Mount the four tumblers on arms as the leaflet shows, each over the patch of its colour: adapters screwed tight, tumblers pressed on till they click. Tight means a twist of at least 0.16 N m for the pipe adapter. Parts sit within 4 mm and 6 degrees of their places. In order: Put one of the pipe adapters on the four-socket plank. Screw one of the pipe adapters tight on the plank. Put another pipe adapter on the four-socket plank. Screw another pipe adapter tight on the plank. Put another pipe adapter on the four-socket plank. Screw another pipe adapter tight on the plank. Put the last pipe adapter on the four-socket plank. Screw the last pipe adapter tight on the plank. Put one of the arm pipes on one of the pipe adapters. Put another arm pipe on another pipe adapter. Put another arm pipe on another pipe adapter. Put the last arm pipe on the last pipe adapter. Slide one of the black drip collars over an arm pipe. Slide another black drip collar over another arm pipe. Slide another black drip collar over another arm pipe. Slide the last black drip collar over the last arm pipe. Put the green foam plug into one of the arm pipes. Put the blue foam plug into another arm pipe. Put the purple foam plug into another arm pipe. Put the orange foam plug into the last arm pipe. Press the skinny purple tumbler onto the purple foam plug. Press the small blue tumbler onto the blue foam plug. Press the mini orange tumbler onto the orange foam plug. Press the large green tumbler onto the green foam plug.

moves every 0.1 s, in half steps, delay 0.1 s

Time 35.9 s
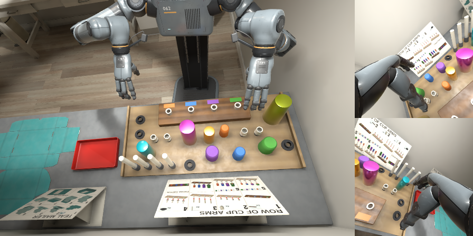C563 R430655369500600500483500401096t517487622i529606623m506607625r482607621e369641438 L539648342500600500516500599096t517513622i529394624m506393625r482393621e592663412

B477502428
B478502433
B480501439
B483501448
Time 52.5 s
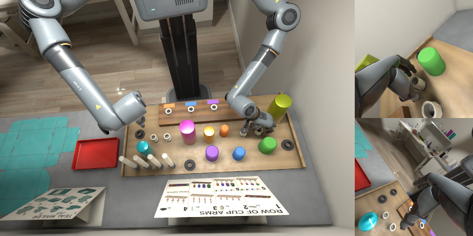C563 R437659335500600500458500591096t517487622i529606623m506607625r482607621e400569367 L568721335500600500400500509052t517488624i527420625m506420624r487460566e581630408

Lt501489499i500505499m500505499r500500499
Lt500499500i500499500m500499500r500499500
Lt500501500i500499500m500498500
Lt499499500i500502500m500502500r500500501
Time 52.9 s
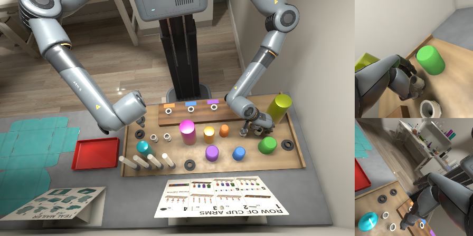C563 R437659335500600500458500591096t517487622i529606623m506607625r482607621e400569367 L568722335500600500400500509046t517484624i526421625m506422624r487459566e580631408

L502502499t500490500i499510500m500510500
Lt500488500i499512500m500512500
Lt500488500i499512500m500512500
Lt500489500i499511500m500512500
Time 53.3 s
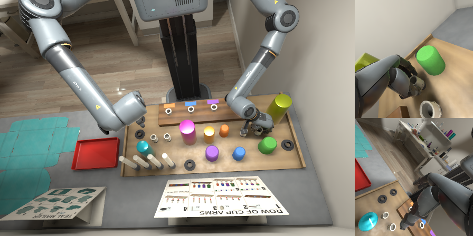C563 R437659335500600500458500591096t517487622i529606623m506607625r482607621e400569367 L568722335500600500400500509028t517476624i525431625m506431625r487460567e580631408

Lt500498499i500501500m500500499r500500499
Lt501491497i500502498m500500498r500500497
Lt502485495i500505498m500502498
Li499507498m500505498r500500497
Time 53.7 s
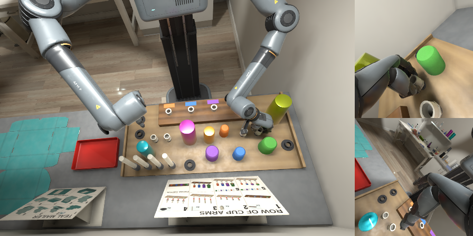C563 R437659335500600500458500591096t517487622i529606623m506607625r482607621e400569367 L568722335500600500400500509023t517473623i525433625m506434624r487460565e580631408

Lt502486496i499510498m500507498r500500497
Lr500500497
R500504500500498500500t500502501i500498501m500497500r500497500 L500498500m500507498r500500497
R502522495500488500500t500508502i499492501m500492500r501492500 L500484500r500500497
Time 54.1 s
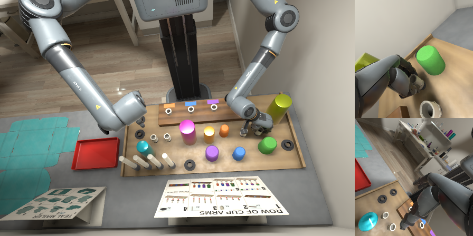C563 R437659335500600500458500591096t517487622i529606624m506607625r482607621e400569367 L568722335500600500400500509021t517472623i525433625m506434624r487459561e580631408

R504542489498474501500t500511501i499489501m500488500r501488500 L501464502
R504562485498456501500t500511501i499488500m500488500r501488500 L499444503500502500500r500499497
R504576485500442500500t500511500i499489500m500488500r501488500 L498430505500504500500
R505582487500432500500t500511500i499488500m500488500r501488500 L489416520500506500500e538460518
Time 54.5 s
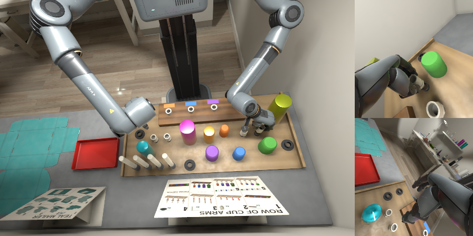C563 R438669333500600500437500577076t517500624i528592625m506593625r483593621e404573365 L568713336500600500400500510021t517472623i525433625m506435624r487459558e583628409

R504584489498426501500t500511500i499490500m500489500r501489500 L477414538501508502500r500499499e542456525
R502586495497422499500t500504500i500495500m500495500r500495500 L464428562500510500500e538466532
R499586498497422499500t500503500i500497500m500497500r500497500 L452452580500510500500
R499584498498424501500t500503500m500498500 L446474591500510500500
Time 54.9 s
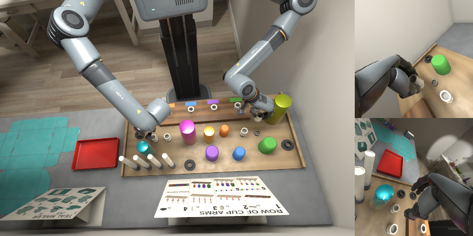C563 R439688331500600500405500533055t517510624i527581625m506582625r484581621e413579362 L562697346500600499401500516021t517472623i525433625m506435624r486458557e592620415

R499580498498430501500i500498500 L444492592502510499500
R500576500498442501500t500501500i500499500e513536499 L449508583502510499500e501508517
R500568500499454498500t500503500i500498500m500499500e506538499 L455520572503508501500e500514520
R499554498499470498500t500501500i500501500m500500499e507532501 L468534551501506502500e496520515
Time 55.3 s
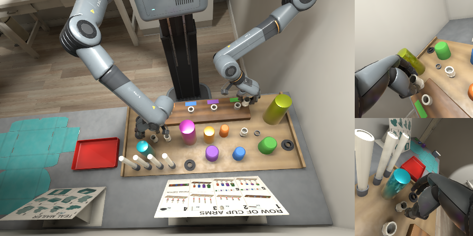C563 R439705331500600500401500485051t517513624i527579625m506580625r484580621e418587361 L551695364500600499403500524021t517472623i525433625m506435624r486458557e595620422

R500538500498484501500i500501500m500501500e507526501 L479544533500504500500
R500520500498494501500m500501500e503516501 L491542515
Re504502500 L499532503501502502500
L500516500
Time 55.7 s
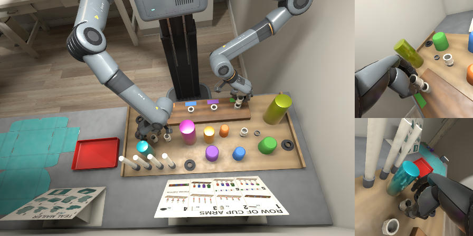C563 R439712330500600500403500474050t517514624i527580625m506580624r484580621e419592361 L547703370500600499403500526021t517472623i525433625m506435624r486458557e593625424

hold
hold
hold
L500500500
L500502500499500498500
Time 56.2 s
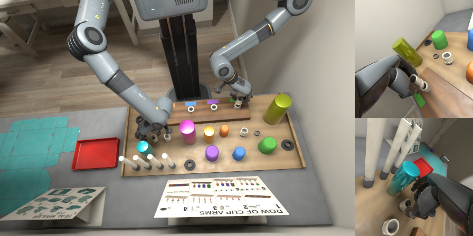C563 R439711330500600500403500475050t517514624i527580625m506581624r484580621e419592361 L547705370499600500404499526021t517472623i525433625m506435624r486458557e593625424

L496504502497500493500
L494506501495500489500
L494508501496500491500
L498508501
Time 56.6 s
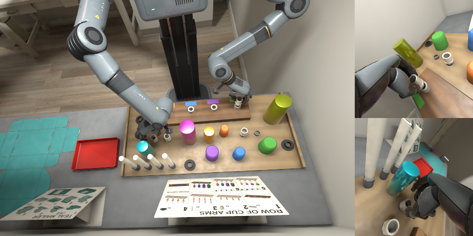C563 R439711330500600500403500475050t517514624i527580625m506581624r484580621e419592361 L547706370505600497404505526021t517472623i525433625m506435624r486458557e591627423

L500510500
L502512499
L500510500
L499510503
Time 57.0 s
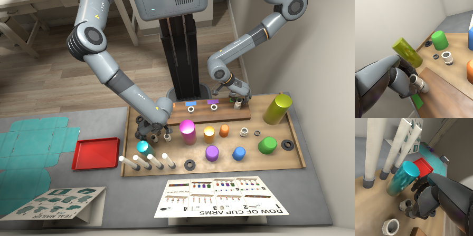C563 R439711330500600500403500475050t517514624i527580625m506581624r484580621e419592361 L547708370505600497404506526021t517472623i525433625m506435624r486458557e590628423

L501512502
L500510500
L500500500
hold
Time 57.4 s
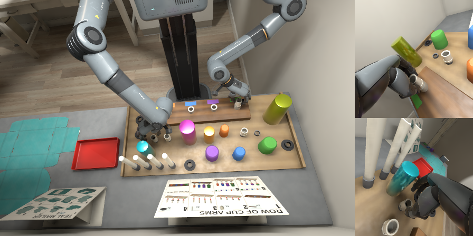C563 R438711330500600499403500475050t517514624i527580625m506581624r484580621e419592361 L547709370506600497404506526021t517472623i525433625m506435624r486458557e590629423

hold
hold
hold
hold
L500500500500518500500
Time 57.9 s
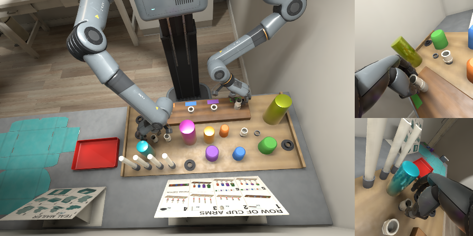C563 R439711330500600500403500475050t517514624i527580625m506581624r484580621e419592361 L547709370505600497404506526021t517472623i525433625m506435624r486458557e590629423

L500500500500542500500
L499500498500564500500t502486497i499510497r500499500
L501500497500580500500e539438516
L500500496500596500500
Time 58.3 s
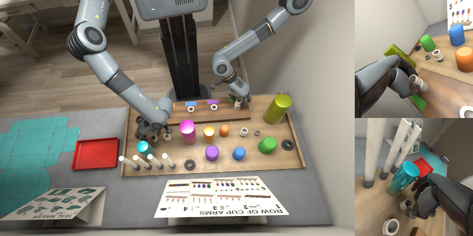C563 R439711330500600500403500475050t517514624i527580625m506581624r484580621e419592361 L547709370504600495419506558021t517473623i525434625m506435624r486457556e594624425

L500500496500604500500t502487497i499509498m500504499
L499500494498608501500t502485496i499509497m500505498e534418527
L498500494498610501500
L497498493500610500500t503484496
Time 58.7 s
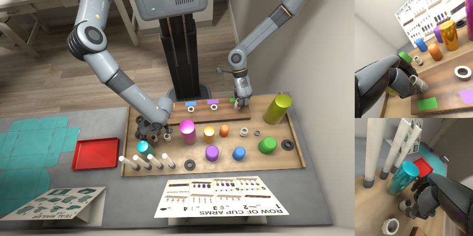C563 R439711330500600499403500475050t517514624i527580625m506581624r484580621e419592361 L547709370500600493482507598022t516474624i525435624m506436624r486457556e602608430

L495498493501604502500i499507498m500504499
L496498495501576502500
L496498495501542502500
L494500496501528502500
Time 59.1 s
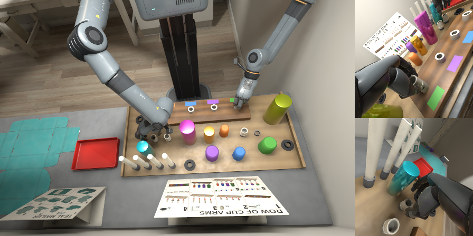C563 R439711330500600500403499475050t517514624i527580625m506581624r484580621e419592361 L547709370496600495544506589022t516474624i525435624m506436624r486457557e605599434

L492500497501524502500
L494500496501524502500
L497500497501522502500
L497500497498522501500
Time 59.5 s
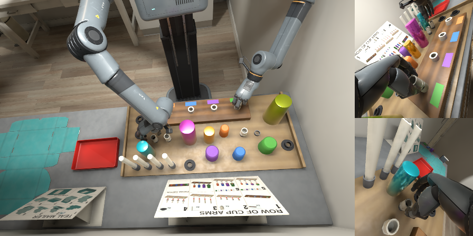C563 R439711330500600500403500475050t517514624i527580625m506581624r484580621e419592361 L547709370495600497561505579021t516474624i525435624m506436624r486457557e604605442

L494500496498524501500
L494500496501536502500
L495500498501568502500
L494500496501594502500
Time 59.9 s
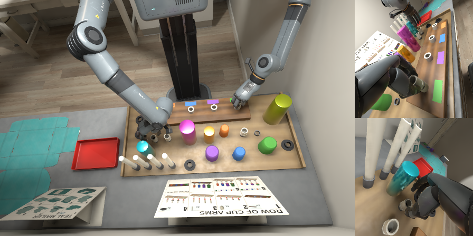C563 R439711330500600500403500475050t517514624i527580625m506581624r484580621e419592361 L547709370495600498579505561022t516474624i525435624m506436624r486457557e603612447

L494500496501606502500
L492500497500608500500
L492500497500608500500
L490500498502610499500
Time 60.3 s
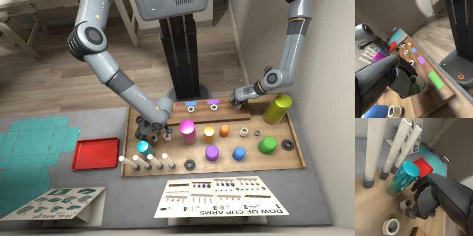C563 R439711330500600500403499475050t517514624i527580625m506581624r484580621e419592361 L547709370494600501599506488022t517474624i525435624m506436624r486457556e599619435

L491500500502608499500
L491500500502608499500
L489500500502608499500
L489500500502608499500
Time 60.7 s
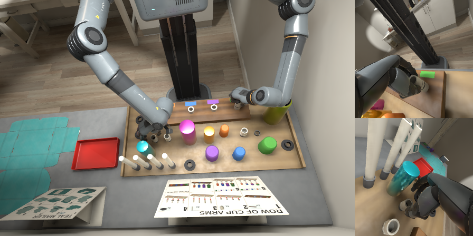C563 R439711330500600500403500475050t517514624i527580625m506581624r484580621e419592361 L547710370497600505559506420022t518474624i525435624m506437624r486457556e591622416

L489500500502608499500
L490500502499608498500
L492500501499610498500
L492500501500610500500
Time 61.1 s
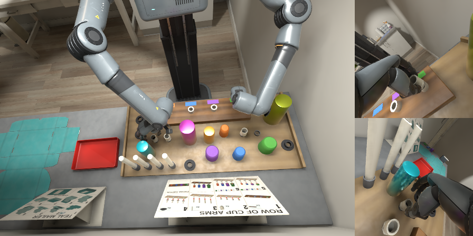C563 R439711330500600500403500475050t517514624i527580625m506581624r484580621e419592361 L547709370503600505484505401021t518474624i525435624m506437624r486457557e583620402

L492500501500608500500
L492500501500608500500
L492500501499610498500
L494502501499610498500
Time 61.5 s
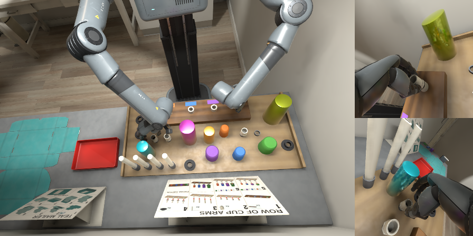C563 R439711330500600500403500475050t517514624i527580625m506581624r484580621e419592361 L547709370506600502418506443021t518473624i525434625m506436624r486457557e581615396

L494500501500608500500t500485496i499510497
L494500501500608500500
L495502498500608500500
L495500498500604500500
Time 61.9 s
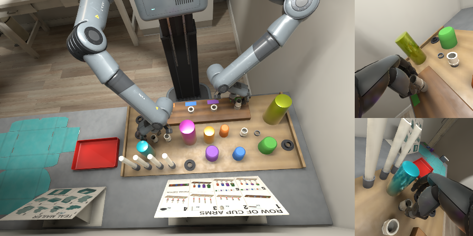C563 R439711330500600500403500475050t517514624i527580625m506581624r484580621e419592361 L547710370506600497402507520021t517472623i525434625m506435624r486457557e582607394

L495500498500590500500
L495500498500564500500
L495500498500532500500
hold
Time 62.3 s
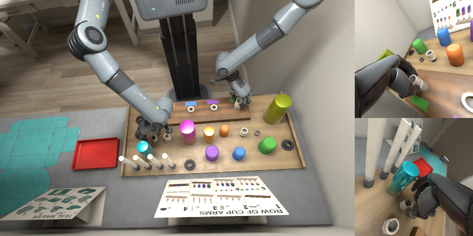C563 R439711330500600500403500475050t517514624i527580625m506581624r484580621e419592361 L547710370504600495429506570021t516472623i525434624m506435625r486457557e586598395

hold
L497500499505492507500t503488497i499508498
L502500499510486509500t501495499i500503499m500502499
L502500499508480508500t500501500i500499500m500499500
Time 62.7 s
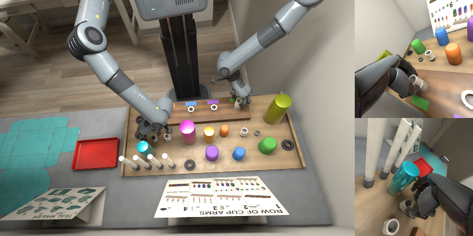C563 R439711330500600500403500475050t517514624i527580625m506581624r484580621e419592361 L547710370502600497428503569022t516472623i525434624m506435625r486457557e587597396

L500500500503472503500t500501500
L500500500501456502500t500501500i500498500m500498500
L498500501501442502500t501501500i500497500m500498500
L499502503501426502500t501504500i500495500m500495500
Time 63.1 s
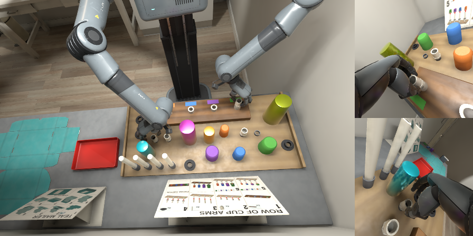C563 R438711330500600500403500475050t517514624i527580625m506581624r484580621e419592361 L548710370500600500413500548026t515475624i525432624m506432625r486457557e586598396

L498502501500412500500t501508500i501492500m500492500r500502504
L500500500500400500500i501495500r500501505
L500500500501394502500i500497500r500501505
L500500500501390502500r500501505
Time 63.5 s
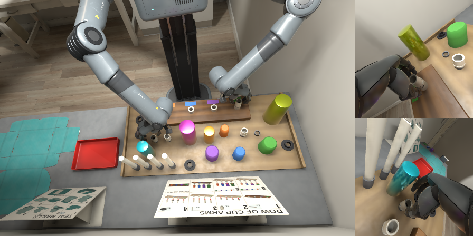C563 R438711330500600500403500475050t517514624i527580625m506581624r484580621e419592361 L547710370500600499401500483040t516482624i526425624m506425625r487458561e583606395

L498500501501390502500t501500500r500501505
L500500500501390502500r500501504
L500500500501392502500
L500500500501390502500
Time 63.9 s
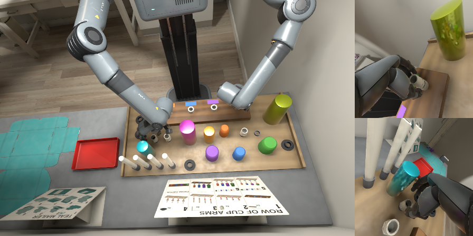C563 R439711330500600500403500475050t517514624i527580625m506581624r484580621e419592361 L547710370500600500446500416041t517482624i526424624m506424625r487460566e583613398

L500500500501390502500
L502500499498392501500
L502500499498390501500
L502500499499388503500
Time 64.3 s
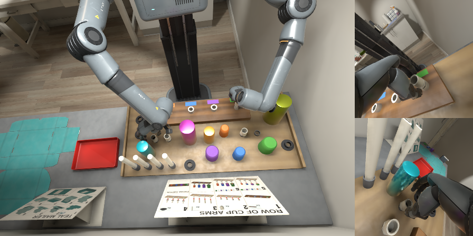C563 R439711330500600500403500475050t517514624i527580625m506581624r484580621e419592361 L547710370501600500525500403041t517482624i526424624m506424625r487460567e587618405

L503500501499392503500
L503502501498390501500
L502502499498390501500
L500500500496390502500
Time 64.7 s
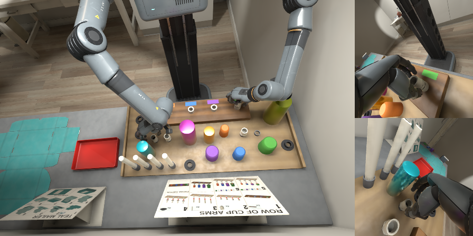C563 R439711330500600500403500475050t517514624i527580625m506581624r484580621e419592361 L547710370500600501588500453041t517482624i526424624m506424625r487460567e595618420

L500498500496392502500
L501500502498388501500
L500500500498392501500
L498500501496406500500
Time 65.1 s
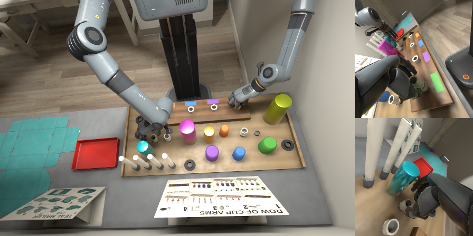C563 R439711330500600500403500475050t517514624i527580625m506581624r484580621e419592361 L547710370500600502594500533041t517482624i526424624m506424625r487460567e601613436

L498500501496428500500
L498498501496460502500
L497498499498486501500
hold
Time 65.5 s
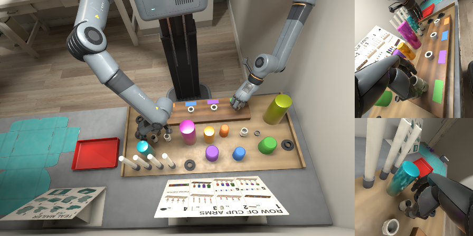C563 R438711330500600500403500475050t517514624i527580625m506581624r484580621e419592361 L547710370499600500571500571041t517482624i526424624m506424625r487460567e604606440

L498498501
hold
Lt500497500i500502500m500503500
L503500503t500491500i499508500m500509500
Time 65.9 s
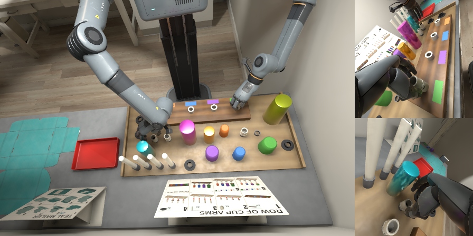C563 R439711330500600500403500475050t517514624i527580625m506581624r484580621e419592361 L547710370500600500571500570041t517482624i526424624m506424625r487460567e604606440

L506498504t500488500i499511500m500512500
L504500505t500489500i499512500m500512500
Lt500491500m500505500
L501502502t500498499i500502499m500501499
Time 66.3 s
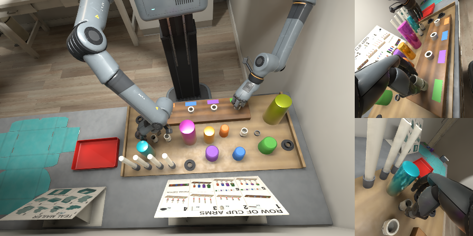C563 R439711330500600500403500475050t517514624i527580625m506581624r484580621e419592361 L547709370500600500571500570023t517473624i525433625m506435626r487460567e604606441

L501502502500504500500t501492497i500504498m500504497r500500498
L501502502500520500500t502486495i499507497m500507496r500500497
L501502502502540499500t502485496i499508498r500500497
L501502502501564497500t501485496i499509498m500508498r500500497
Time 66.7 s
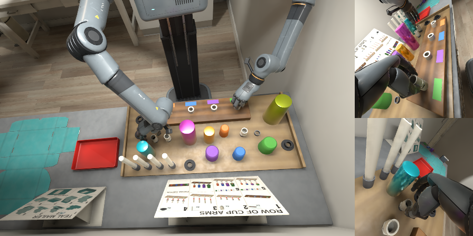C563 R439711330500600500403500475050t517514624i527580625m506581624r484580621e419592361 L547710370500600500578500563021t517472623i525432625m506435624r487460564e604607442

L499500503499580498500r500500497
L497502503500594500500t501486496r500500497
L497502503502602499500m500508497r500500497
L497502503501606497500
